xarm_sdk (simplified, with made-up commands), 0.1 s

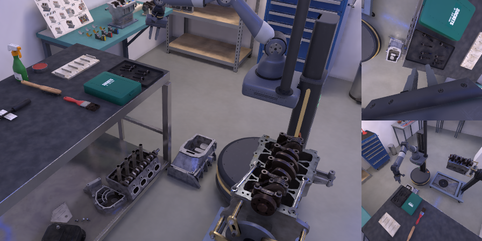R 694 195 1061, 21 6 -98, 79 58 21, 22. Base. Camera -300 1773 1864, 37 -71 -60, -88 -47 2
arm.set_servo_cartesian([693.6, 195.2, 1061.1, 168.1, 4.2, 125.3])
arm.set_gripper_position(173)
base.move(0.0, 0.0, 0.0)

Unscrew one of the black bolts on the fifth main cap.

arm.set_servo_cartesian([675.4, 190.3, 1067.4, 171.0, -0.5, 102.9])
base.move(0.2, 0.0, 0.0)
